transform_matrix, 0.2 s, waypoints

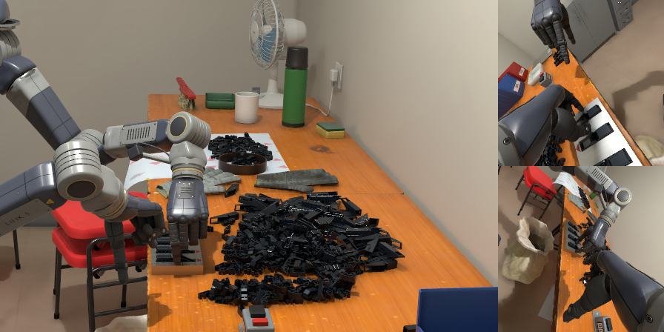R 405 -320 843, 26 3 -97, 41 90 14, 72, tips 15 -12 123, 16 105 124, 6 43 74, -9 40 67, -21 39 59. L 476 -156 785, 0 -1 -100, 6 100 -1, 15, tips 15 -25 125, 15 -68 126, 7 -43 73, -10 -41 65, -21 -39 59. Base. Camera 413 -1566 1377, 13 95 -28, 99 -12 4
right matrix: -0.877 0.406 0.258 0.405 0.428 0.903 0.032 -0.320 -0.221 0.139 -0.965 0.843; gripper: 0.072; thumb: 0.015 -0.012 0.123; index: 0.016 0.105 0.124; middle: 0.006 0.043 0.074; ring: -0.009 0.040 0.067; little: -0.021 0.039 0.059
left matrix: -0.998 0.063 -0.003 0.476 0.063 0.998 -0.005 -0.156 0.003 -0.005 -1.000 0.785; gripper: 0.015; thumb: 0.015 -0.025 0.125; index: 0.015 -0.068 0.126; middle: 0.007 -0.043 0.073; ring: -0.010 -0.041 0.065; little: -0.021 -0.039 0.059
base: 0.000 0.000 0.000

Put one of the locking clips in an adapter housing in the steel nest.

right matrix: -0.876 0.406 0.259 0.405 0.428 0.903 0.031 -0.320 -0.221 0.138 -0.965 0.843; index: 0.016 0.106 0.124
left matrix: -0.998 0.063 -0.004 0.476 0.063 0.998 -0.005 -0.156 0.003 -0.005 -1.000 0.787; middle: 0.006 -0.044 0.074; ring: -0.010 -0.040 0.066; little: -0.021 -0.039 0.060
